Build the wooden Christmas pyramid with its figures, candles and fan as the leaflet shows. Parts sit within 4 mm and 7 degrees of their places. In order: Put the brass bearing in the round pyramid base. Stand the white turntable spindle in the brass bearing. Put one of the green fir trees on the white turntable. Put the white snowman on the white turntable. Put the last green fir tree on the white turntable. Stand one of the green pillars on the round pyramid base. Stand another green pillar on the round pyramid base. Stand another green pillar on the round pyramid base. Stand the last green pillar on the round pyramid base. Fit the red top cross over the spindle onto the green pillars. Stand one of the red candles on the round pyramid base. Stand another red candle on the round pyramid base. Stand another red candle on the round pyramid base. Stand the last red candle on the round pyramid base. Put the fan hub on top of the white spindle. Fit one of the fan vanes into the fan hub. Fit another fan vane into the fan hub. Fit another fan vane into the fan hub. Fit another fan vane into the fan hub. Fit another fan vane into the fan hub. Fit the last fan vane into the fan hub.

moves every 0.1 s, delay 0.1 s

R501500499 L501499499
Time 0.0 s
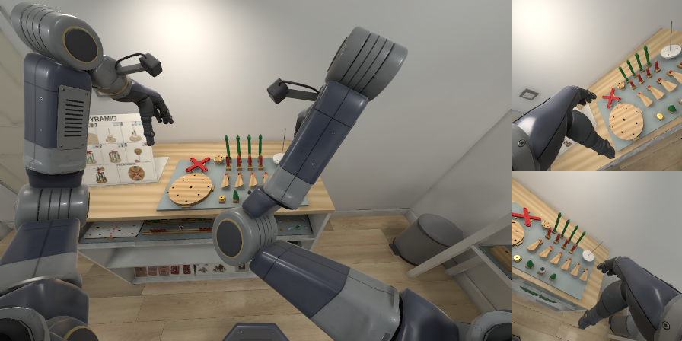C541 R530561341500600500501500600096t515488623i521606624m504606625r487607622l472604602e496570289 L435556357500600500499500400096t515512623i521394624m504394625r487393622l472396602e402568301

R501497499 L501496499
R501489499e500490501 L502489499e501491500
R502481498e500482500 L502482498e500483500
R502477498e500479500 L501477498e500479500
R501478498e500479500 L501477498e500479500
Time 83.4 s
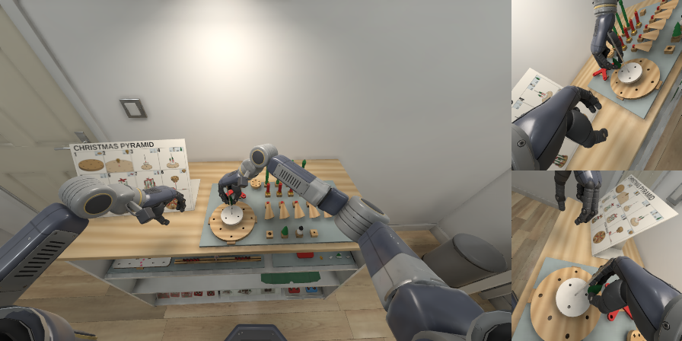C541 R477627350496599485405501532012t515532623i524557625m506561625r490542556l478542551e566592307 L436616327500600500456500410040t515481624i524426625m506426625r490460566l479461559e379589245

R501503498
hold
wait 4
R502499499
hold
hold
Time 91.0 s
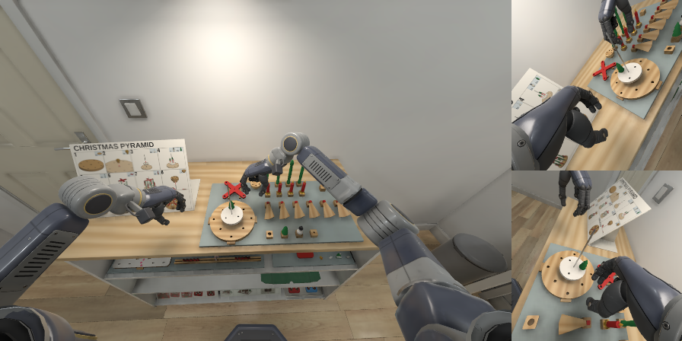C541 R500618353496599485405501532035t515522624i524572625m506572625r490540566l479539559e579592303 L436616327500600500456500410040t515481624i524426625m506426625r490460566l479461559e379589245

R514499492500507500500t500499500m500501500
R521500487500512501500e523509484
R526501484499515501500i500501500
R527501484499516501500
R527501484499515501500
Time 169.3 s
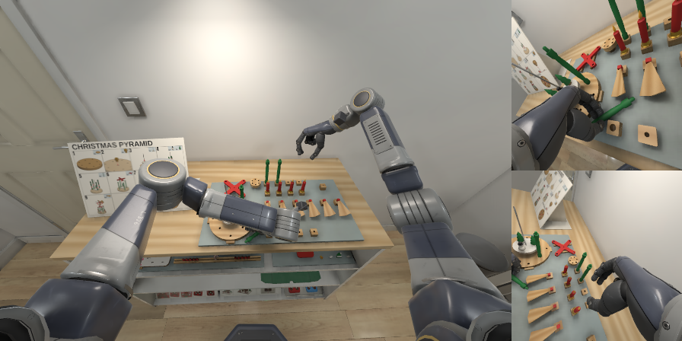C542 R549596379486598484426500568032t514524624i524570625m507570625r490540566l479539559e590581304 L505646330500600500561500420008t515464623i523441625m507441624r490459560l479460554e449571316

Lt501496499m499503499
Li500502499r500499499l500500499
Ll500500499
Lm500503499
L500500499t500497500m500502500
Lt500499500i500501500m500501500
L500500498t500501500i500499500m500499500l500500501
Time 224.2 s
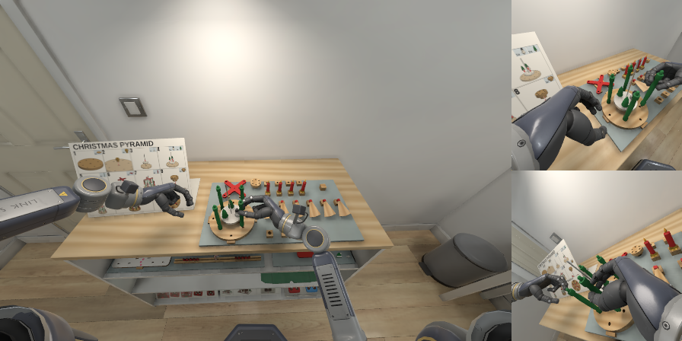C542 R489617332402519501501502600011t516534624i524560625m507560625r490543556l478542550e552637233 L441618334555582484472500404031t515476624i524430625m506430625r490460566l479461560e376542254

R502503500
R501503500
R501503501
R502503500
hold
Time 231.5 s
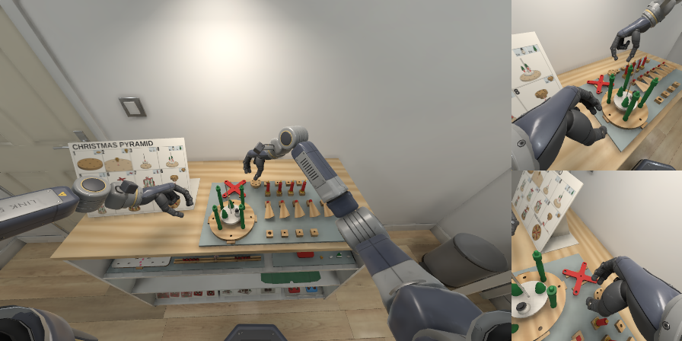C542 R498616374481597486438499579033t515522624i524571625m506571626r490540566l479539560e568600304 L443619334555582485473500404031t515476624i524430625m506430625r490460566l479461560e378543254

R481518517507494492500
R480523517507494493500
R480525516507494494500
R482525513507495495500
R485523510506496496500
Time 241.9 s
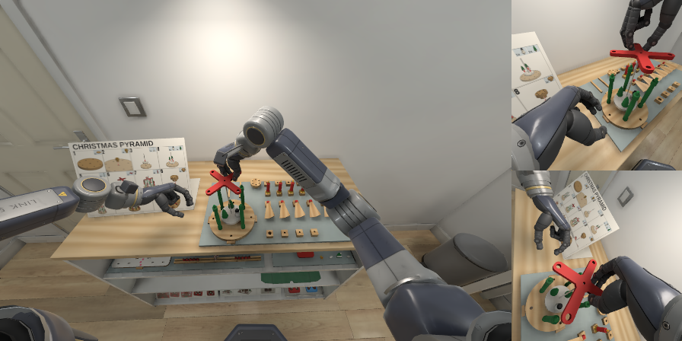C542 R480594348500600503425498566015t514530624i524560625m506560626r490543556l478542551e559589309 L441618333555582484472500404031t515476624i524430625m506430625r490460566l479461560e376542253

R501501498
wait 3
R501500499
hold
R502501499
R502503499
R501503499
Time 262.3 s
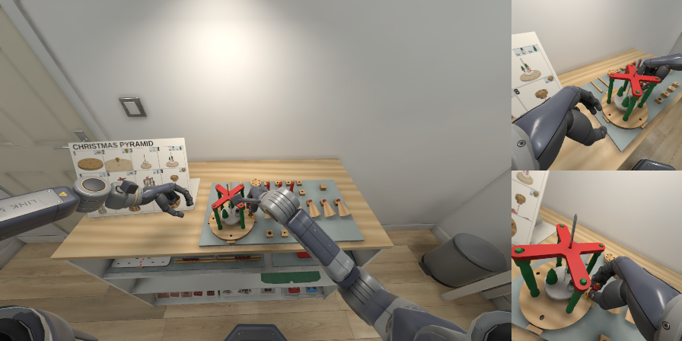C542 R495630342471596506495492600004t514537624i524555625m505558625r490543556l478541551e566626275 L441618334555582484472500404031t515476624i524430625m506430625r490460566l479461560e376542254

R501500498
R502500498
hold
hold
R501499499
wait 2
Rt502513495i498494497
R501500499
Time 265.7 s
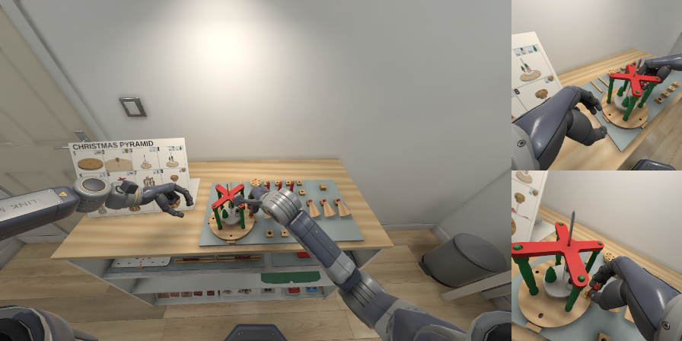C542 R496630341471596506495492600004t514537624i523555624m505558625r490543556l478541551e567627274 L441618334555582484472500404031t515476624i524430625m506430625r490460566l479461560e376542254

hold
hold
R501499500
hold
R502499500
hold
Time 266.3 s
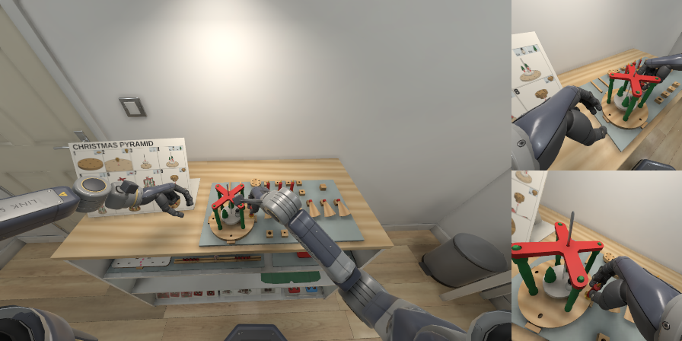C542 R496630342472596506495493600004t514537624i523555624m505558625r490543556l478541551e567627274 L441618334555582484472500404031t515476624i524430625m506430625r490460566l479461560e376542254

hold
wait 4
R500500499
hold
hold
R501501499
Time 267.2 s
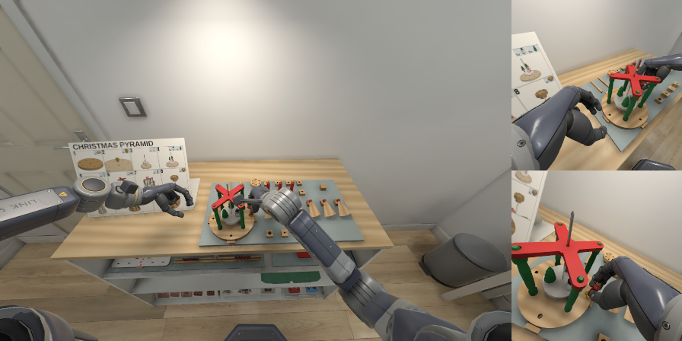C542 R496630342471596506495492600004t514537624i523555624m505558625r490543556l478541551e566627274 L441618334555582484472500404031t515476624i524430625m506430625r490460566l479461560e376542254

R501502499
hold
R501501499
R501501499
R501502500
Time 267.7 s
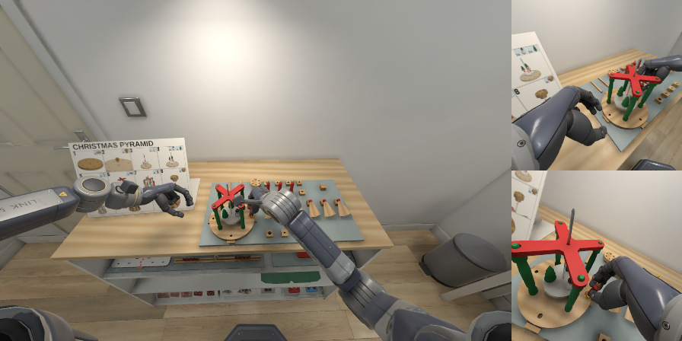C542 R496631342471596506495493600004t514537624i523555624m505558625r490543556l478541551e566627273 L441618334555582484472500404031t515476624i524430625m506430625r490460566l479461560e376542254

R501502500
R501502499
R500502499
R500502499
R500502499
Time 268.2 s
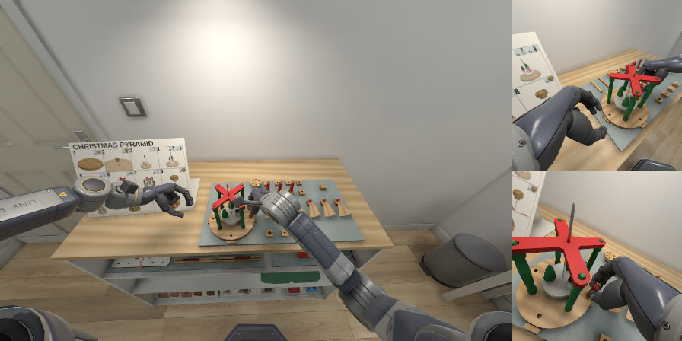C542 R496632342472596506495492600004t514537624i523555624m505558625r490543556l478541551e566627273 L441618334555582484472500404031t515476624i524430625m506430625r490460566l479461560e376542254

R501502499
R501503499
R501499499
hold
R501500499
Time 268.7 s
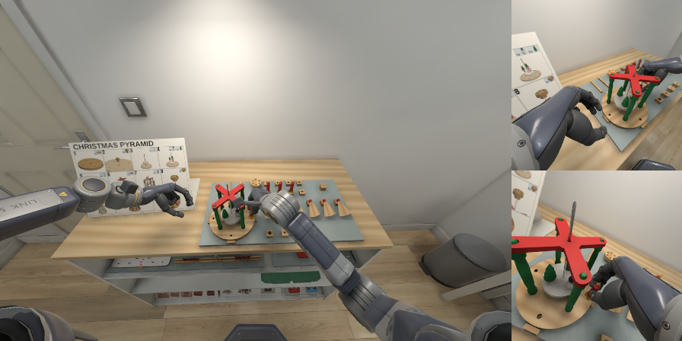C542 R496633342472596506495492600004t514537624i523555624m505558624r490543556l478541551e566628273 L441618334555582484472500404031t515476624i524430625m506430625r490460566l479461560e376542254

Rt500514495i499495498
hold
hold
Rt500511496i499495499m500492496
Rt500505498i500498499m500496498
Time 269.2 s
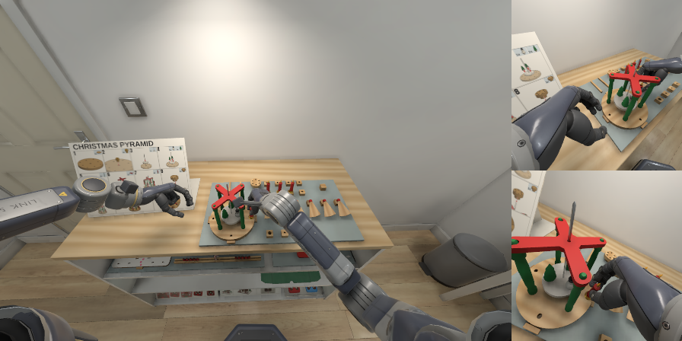C542 R496633342472596506495492600004t514537624i524555624m505558624r490543556l478541551e566628273 L441618334555582484472500404031t515476624i524430625m506430625r490460566l479461560e376542254

Rt500499500i500501500m500501500
Rt500498500i500502500m500502500
Rt500497500i500503500m500503500
Rt500496500i500504500m500504500
Rt500491500i500510500m500509500r500498503l500500502
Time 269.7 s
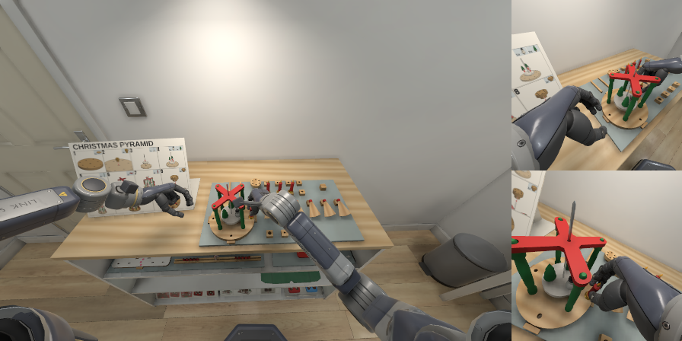C542 R496633342472596506495493600010t514534624i524558625m505561625r490543556l478541551e566628272 L441618334555582484472500404031t515476624i524430625m506430625r490460566l479461560e376542254

Rm501507500r500497504l500499503
Rt501494500r500498507l501498506
Rm501501501l500499503
Rr500499503
Rr500500502l500500502
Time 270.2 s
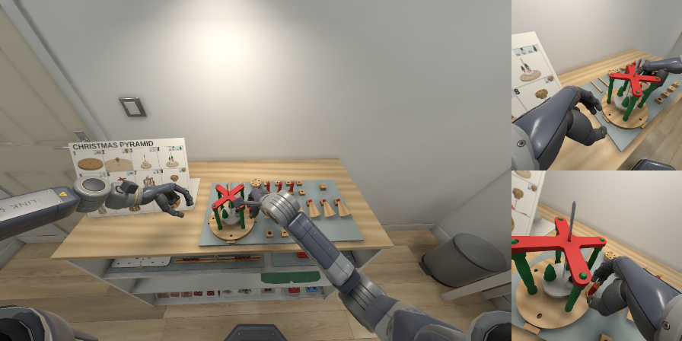C542 R496633342471596506495492600027t515526624i524568625m506568625r490540563l478540556e566628272 L441618334555582484472500404031t515476624i524430625m506430625r490460566l479461560e376542254

Ri500501501r500500502
Rr500500502
Rr500500502l500500502
hold
R502496499
R503491499l501499501
R504486499
R505482499
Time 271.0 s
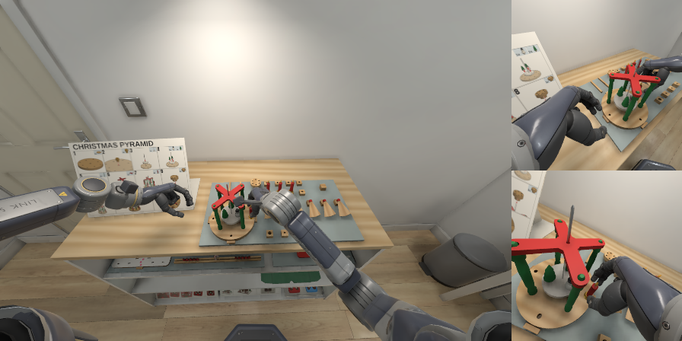C542 R497631342471596506495493600028t515526624i524569626m506568626r490540566l478539559e566627273 L441618334555582484472500404031t515476624i524430625m506430625r490460566l479461560e376542254

R507481499
R510481500500499500500
R519482504498496501500
R529482509496493502500
R534482513496491503500
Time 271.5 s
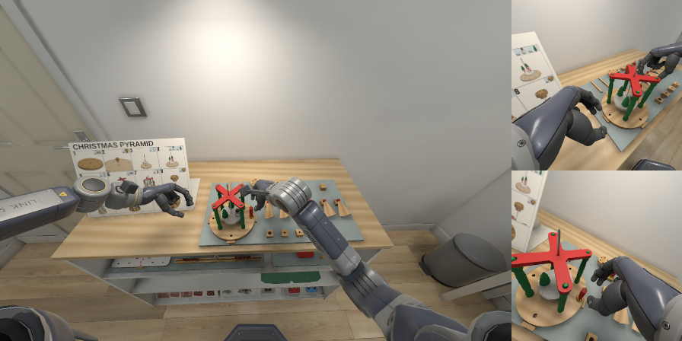C542 R502621343471596504492494599028t515526624i524569626m506568626r490540566l479539560e569624278 L441618334555582484472500404031t515476624i524430625m506430625r490460566l479461560e376542254

R535483515496490503500
R535485516496488502500e521484511
R535487517497487501500t500499501m500501500
R535489518499487501500
R534491519500486501500i500501500
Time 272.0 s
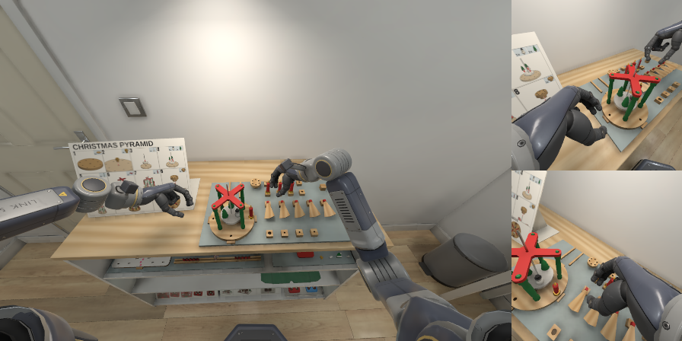C542 R520613351468594490471500596028t515525624i524569626m506568626r490540566l479539560e579616283 L441618334555582484472500404031t515476624i524430625m506430625r490460566l479461560e376542253

R533492520500485500500
R533493521500484500500t500499500
R533493520501484500500
R534493520501485500500m500501500
R534493520500485500500
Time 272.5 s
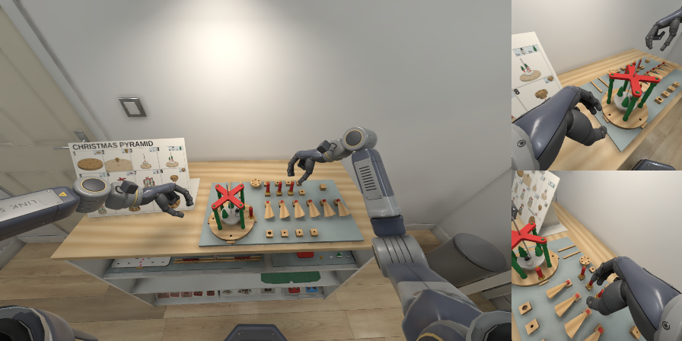C542 R539608363472594481445500583030t515524625i524570626m506569626r490540566l479539560e585605291 L441618333555582484472500404031t515476624i524430625m506430625r490460566l479461560e376542253

R533493519500485500500
R527493515501487500500
R520495510501491500500
R511497505500495499500
hold
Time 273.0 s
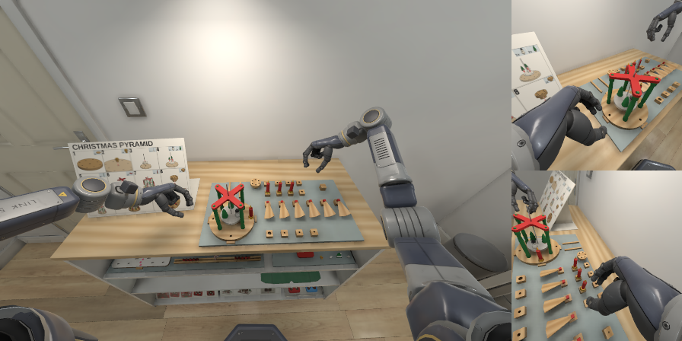C542 R557606374477594474425500566031t515524625i524570626m506570626r490540566l479539560e589589302 L443619334555582485473500404031t515476624i524430625m506430625r490460566l479461560e378543254

hold
hold
R501500499
hold
hold
Le498508499
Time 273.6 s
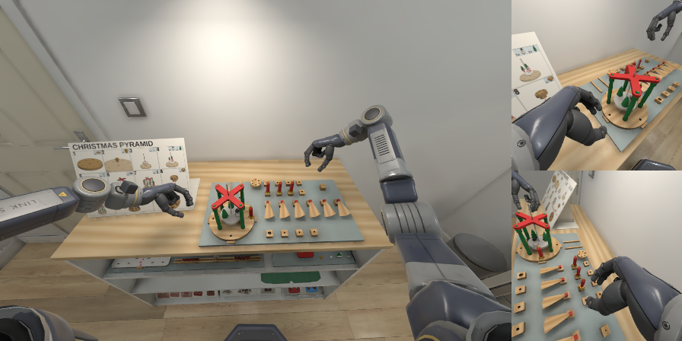C542 R558606374478594474424500565031t515524625i524570626m506570626r490540566l479539560e589588302 L443619334555582485473500404031t515476624i524430625m506430625r490460566l479461560e378543254

Le495517495
Le494523493
Le494525494
Le495526494
Le497528494
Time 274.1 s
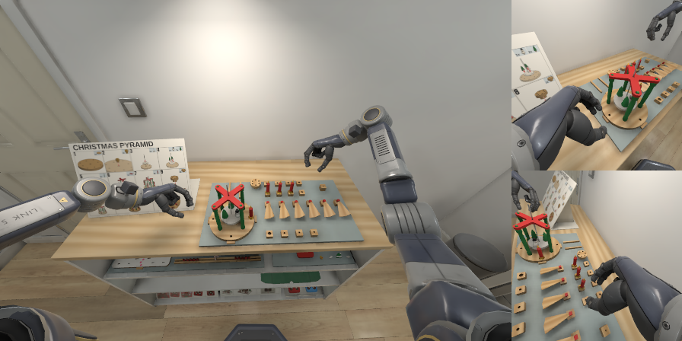C542 R555605374478594474425500566031t515524625i524570626m506570626r490540566l479539560e587587302 L440618335555582484472500404031t515476624i524430625m506430625r490460566l479461560e373551251

Le498527495
hold
hold
hold
hold
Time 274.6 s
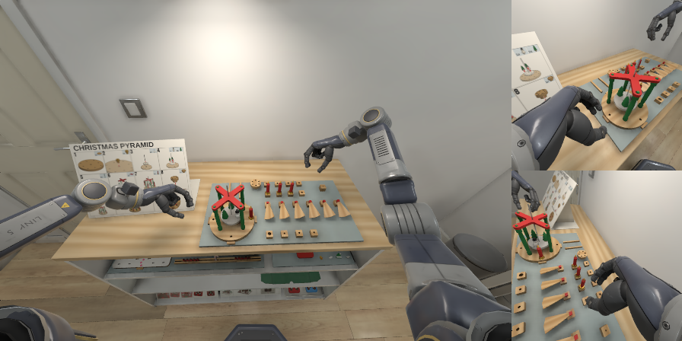C542 R556606374478594474425500566031t515524625i524570626m506570626r490540566l479539560e587588302 L440619335555582484472500404031t515476624i524430625m506430625r490460566l479461560e372561249

hold
Le501489505
Le502477508
Le503473510
Le504474511
Le505476511
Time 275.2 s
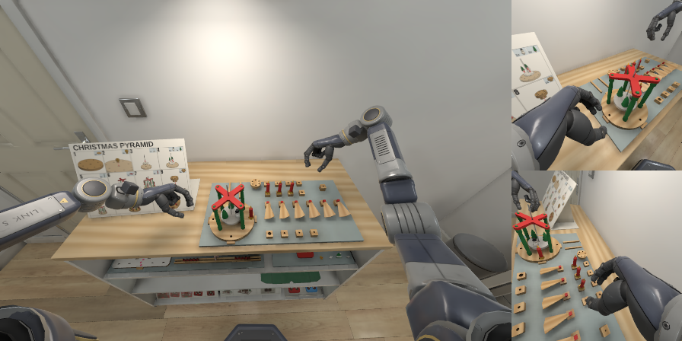C542 R555605374478594474425500566031t515524625i524570626m506570626r490540566l479539560e587587302 L440618335555582484472500404031t515476624i524430625m506430625r490460566l479461560e373552251

Le506478511
L501498498500499499500e506482508
L504496496500497497500
L506493494500494495500
L508489490501491492500
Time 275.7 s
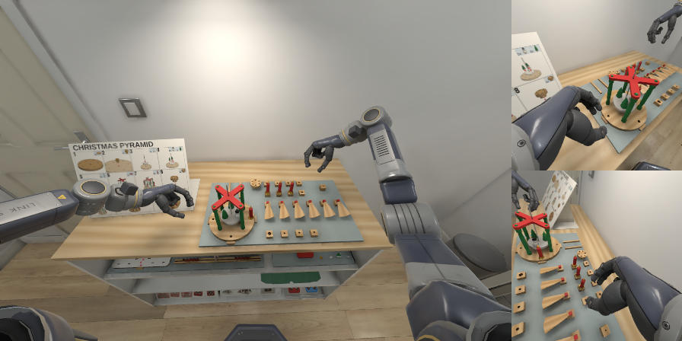C542 R555605374478594474425500566031t515524625i524570626m506570626r490540566l479539560e586587302 L441617334558580486476501403031t515476624i524430625m506430625r490460566l479461560e375542254

L510487488501489490500e497502481
L511487488500488489500e498501482
L511488488500488489500e498504482
L511488488500488488500
L511488488500488488500e498511479
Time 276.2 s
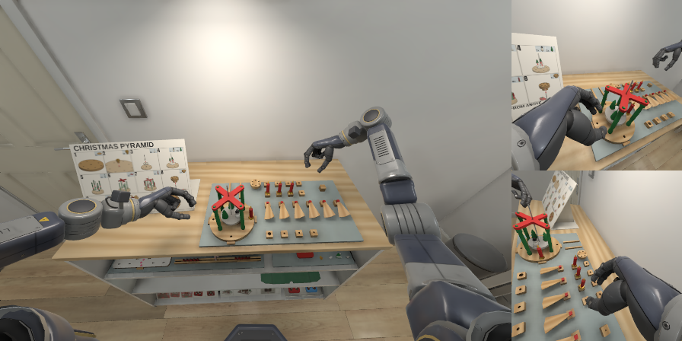C541 R557605373478594474425500566031t515524625i524570626m506570626r490540566l479539560e588587301 L449610328574567501498504400031t515476624i524430625m506430625r490460566l479461560e375543242

L511487488501488489500
L511488488501489489500
L512489489500489489500
L514491489500488490500
L515492491500488490500
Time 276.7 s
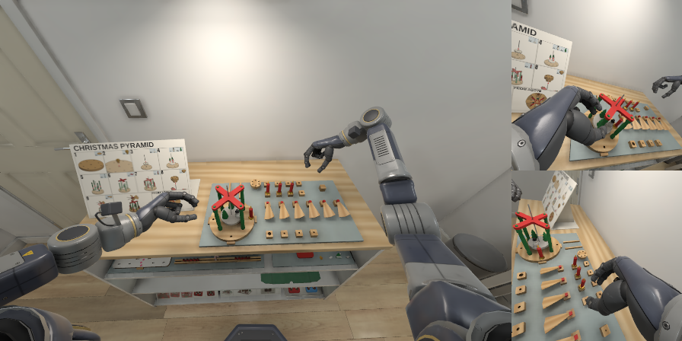C541 R557605373478594474425500566031t515524625i524570626m506570626r490540566l479539560e588587301 L456603323584550520521503402031t515476624i524430625m506430625r490460566l479461560e375552229

L518491493499490494500
L525490495497493503500e496492529
L531490497495495511500
L534493501494495514500e502470580
L535496504494495515500e512485590
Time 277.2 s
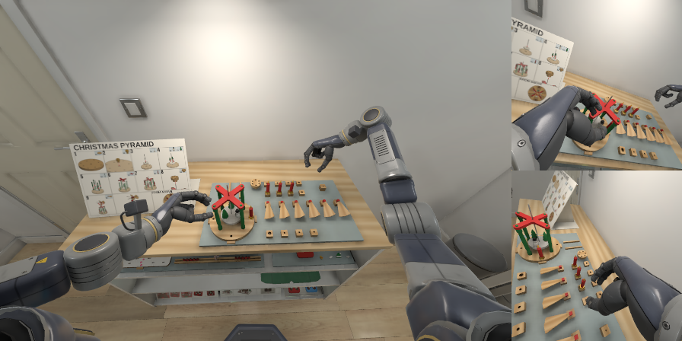C541 R557604374478594474425500566031t515524625i524570626m506570626r490540566l479539560e588587301 L469598321578554530537499407031t515476624i524430625m506430625r490460566l479461560e374552239

L535497503494496515500e526495595
L536497502493496515500e541495594
L536498502493495514500
L535499503494495514500
L533499508495495514500e563480552
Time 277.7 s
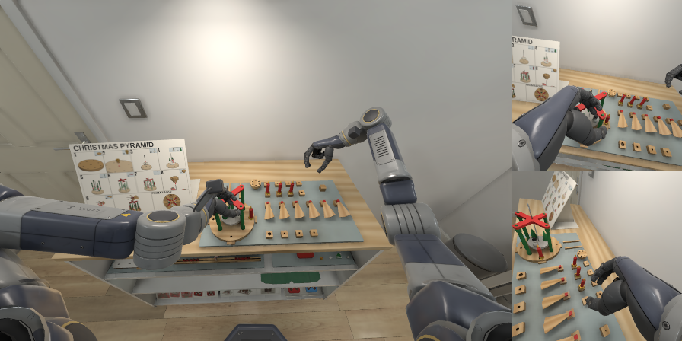C542 R556606374478594474425501566031t515524625i524570626m506570626r490540566l479539560e587588302 L486599324558577528545498411031t515476624i524430625m506430625r490460566l479461560e390546288

L531501514494496513500
L526503524495497510500
L521505531496498508500e531499516
L518506535495498507500
L517506537496498507500e527503512
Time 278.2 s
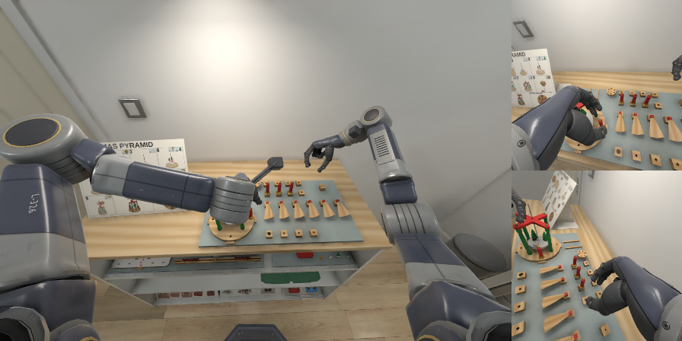C542 R555605374478594474425500566031t515524625i524570626m506570626r490540566l479539560e586588302 L500601336538590522551500414031t515476624i524430625m506430625r490460566l479461560e417540307

L517507538496498507500
L518508538496498507500
L518509537496498507500e534508509
L517510536497498507500
L513511533497498506500
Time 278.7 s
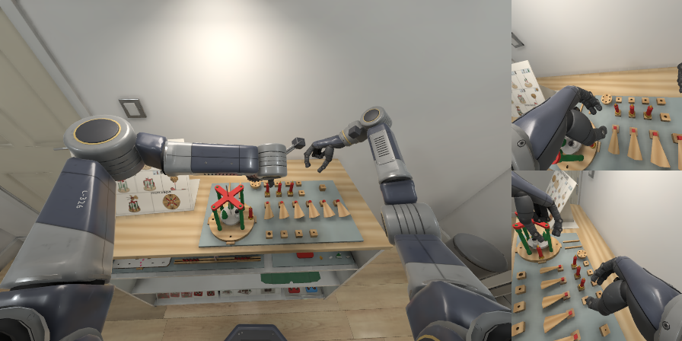C542 R555606374478594474425500566031t515524625i524570626m506570626r490540566l479539560e586588301 L510606358524596515554499416031t515476624i524430625m506430625r490460566l479461560e434543313

L508514529498498505500
L503516523e518511503
L500517518
L498517516
L498517513
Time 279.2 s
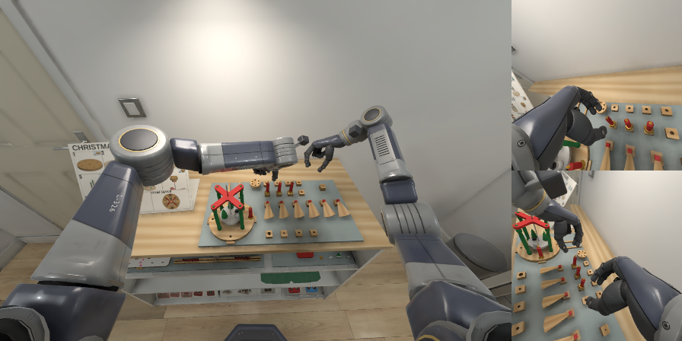C542 R555605374478594474425500566031t515524625i524570626m506570626r490540566l479539560e586587301 L513615373518598513556500417031t515476624i524430625m506430625r490460566l479461560e446551316

L498518508
L498516503
L498512500
L498507499500500500500
hold
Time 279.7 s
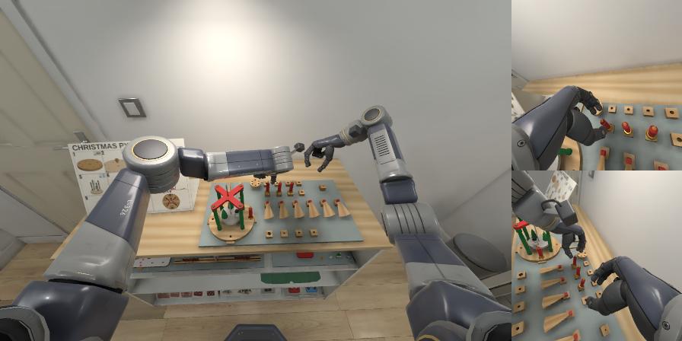C542 R555605374478594474425500566031t515524625i524570626m506570626r490540566l479539560e586587301 L513623375518597513556500417031t515476624i524430625m506430625r490460566l479461560e447555316

hold
L499499499
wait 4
L498499499
L497500499
hold
L499499498
Le502497500
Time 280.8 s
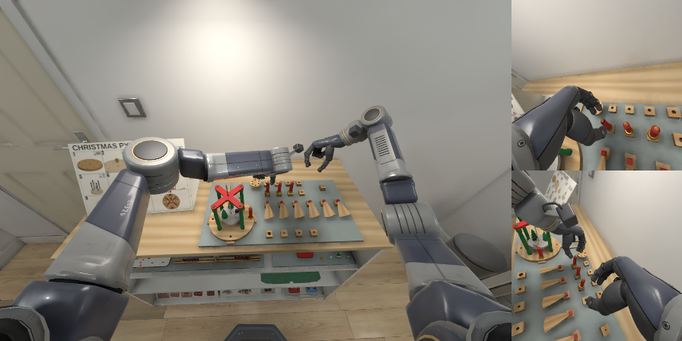C542 R555605374478594474425500566031t515524625i524570626m506570626r490540566l479539560e586587301 L512624375518598513556500417031t515476624i524430625m506430625r490460566l479461560e447556316

hold
hold
L498503499
L498505499
L499508499
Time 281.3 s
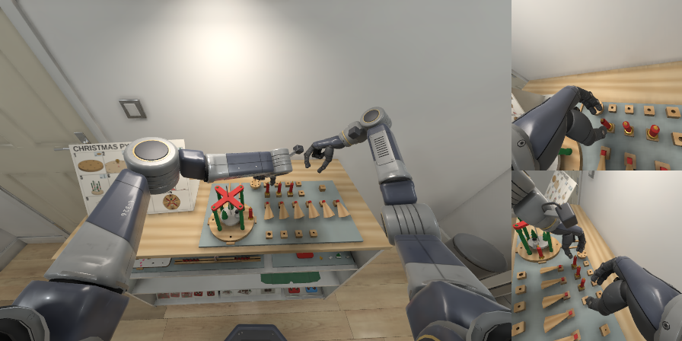C542 R555606374478594474425500566031t515524625i524570626m506570626r490540566l479539560e586588301 L512625375518598513556500417031t515476624i524430625m506430625r490460566l479461560e447557317

L499511498
L499511498
L498510499
L498511499
L499511499
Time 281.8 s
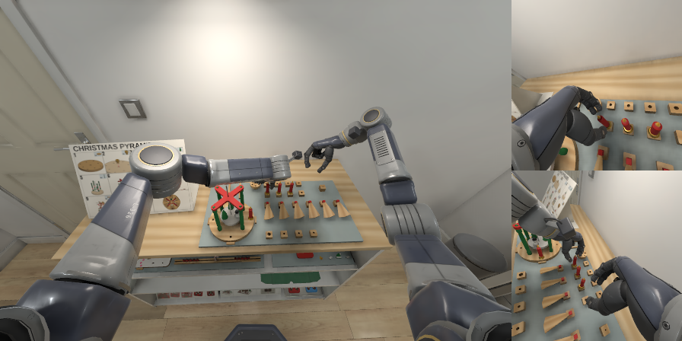C542 R555606374478594474425500566031t515524625i524570626m506570626r490540566l479539560e586588301 L512631375518598513556500417031t515476624i524430625m506430625r490460566l479461560e447560317

L499507499
L499505499
hold
L499500498
hold
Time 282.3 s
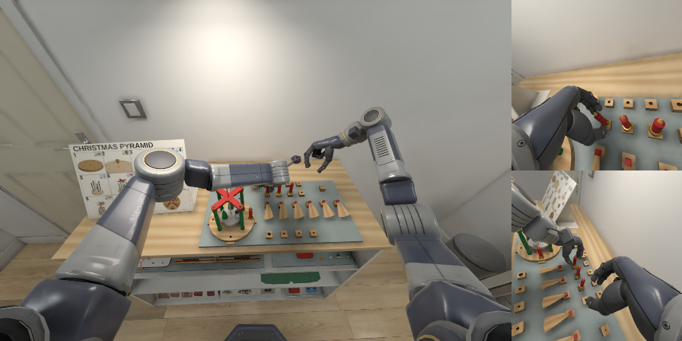C542 R555606374478594474425500566031t515524625i524570626m506570626r490540566l479539560e586588301 L512635375518598512556500417031t515476624i524430625m506430625r490460566l479461560e448562317

hold
Lt500496500i500503500m500504500
Lt500495500i500504500m500505500
Lt500495500m500505500
Lt500496500i500504500m500505500
Lt500496500i500504500m500505500
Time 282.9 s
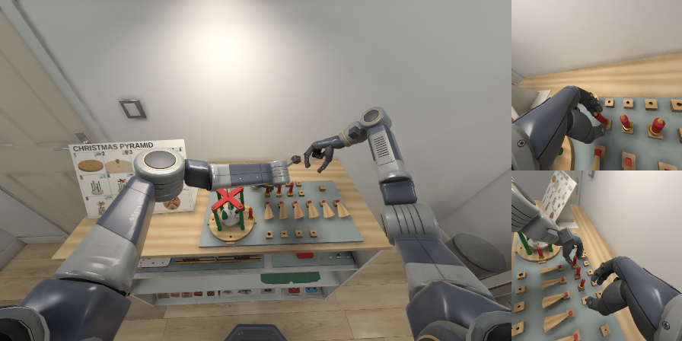C542 R555606374478594474425500566031t515524625i524570626m506570626r490540566l479539560e586588301 L512635375518598513556500417022t515471624i524434625m506435625r490460566l479461560e448562317

Lt500496500i500504500m500505500
Lt500496500i500504500m500505500
Lt500496500i500504500m500505500
Lt500496500i500504500m500505500
Lt500496500i500504500m500505500
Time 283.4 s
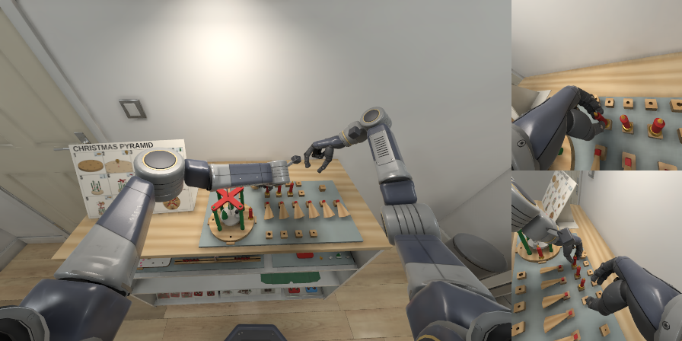C542 R555606374478594474425500566031t515524625i524570626m506570626r490540566l479539560e586588301 L512635375518598513556500417009t515466625i524440625m506443626r490460566l479461560e448562317

Lt500499500i500501500m500501500
Lt501492497i499503499m500504498r500500499l500500499
Lt502483494i498506498m500507496r500500497l500500497
Lt502478491i498510496m499510494l501500497
Lt502480492r500500497
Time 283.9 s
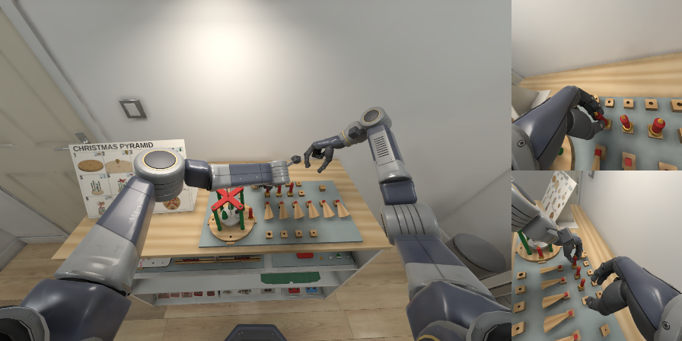C542 R555606374478594474425500566031t515524625i524570626m506570626r490540566l479539560e586588301 L512635375518598513556500417006t515464624i524441625m507444626r490460564l479461558e448562317

Lt502480492i498511496m499511494r500500497l501499498
L499498499l500500498
L499496499t501481493m500510495r500500497l500500498
L499494499r500500497l500500498e501495500
L500493499
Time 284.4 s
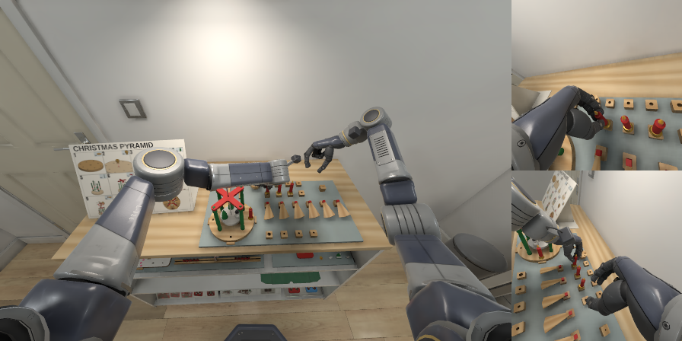C542 R555606374478594474425500566031t515524625i524570626m506570626r490540566l479539560e586588301 L512634375518598513556500417004t516462624i524441625m506445625r490460560l479461555e448562317

L500493499r500499497l500499498
L500493498
L499493499
L498495499i497515495m500502500r500499499l500499499
Lt500488496i498513496m500496503l500499499
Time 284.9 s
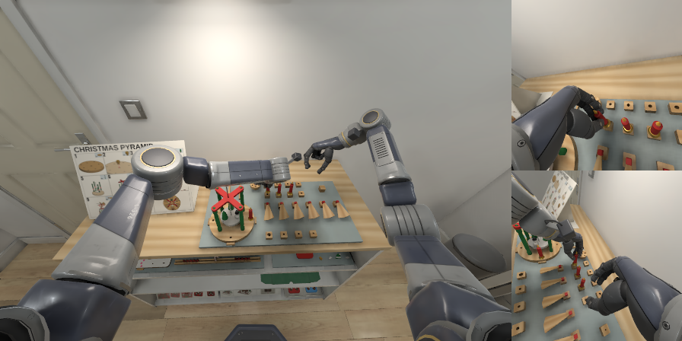C542 R555607374478594474425500566031t515524625i524570626m506570626r490540566l479539560e586588301 L512632375518598513556500417000t515461624i524440626m506452621r490459557l479459552e447561317

Lr500499499
Li497513495r499499499
Lm501498501
hold
hold
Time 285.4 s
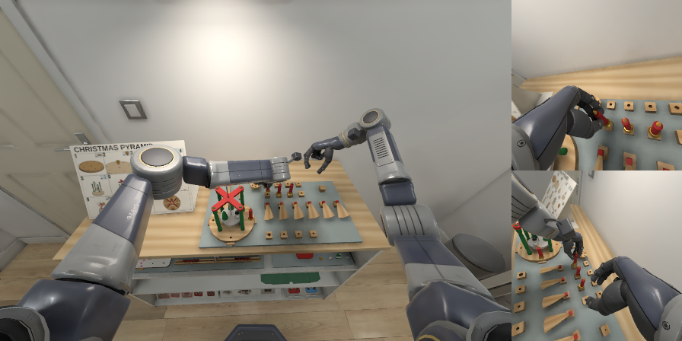C542 R555607374478594474425500566031t515524625i524570626m506570626r490540566l479539560e586588301 L512632375518598513556500417000t514461624i525440626m506450623r490458556l478458551e447560317

L499494499
L498487499t503487495i497514495
L497481499
L495477499t503486495m500498502
L490476499500502500500i496515494
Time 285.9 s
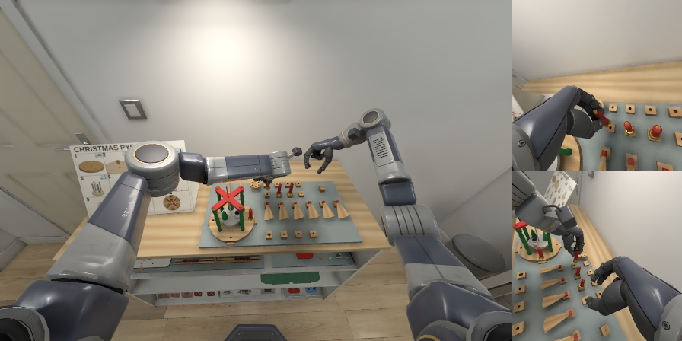C542 R555607374478594474425500566031t515524625i524570626m506570626r490540566l479539560e586588301 L511625375518597513556500417000t514461624i525440626m506450623r489458556l478458551e446558316

L484478500500504500500
L474481502500508500500t503485494
L466485503500511499500i497516494e459490492
L461488502500512499500
L461490500500512500500t504484493i497516493
